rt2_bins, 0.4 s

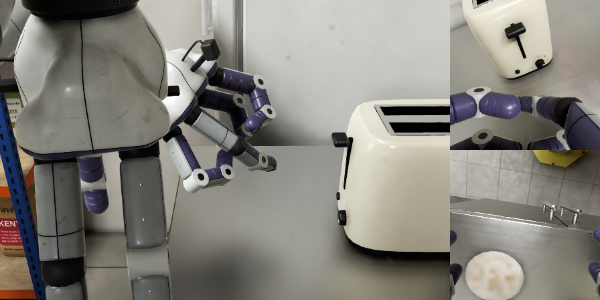R 674 0 197, 0 0 -100, -45 89 0, 202, tips 29 -117 235, 29 116 235, -29 116 235, -29 -116 235. L 714 379 105, 75 15 -64, -3 -97 -25, 0, tips 1 0 234, 29 -17 173, -29 -17 173, -29 18 173. Camera 893 -335 522, -29 83 -48, 95 32 -2

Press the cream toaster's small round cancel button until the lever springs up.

0 128 128 128 128 128 128 0 128 128 128 128 128 128 128 128 128 128 128 128 125 127 133 128 129 127 255 128 128 128 128 128 128 128 128 128 128 128 128
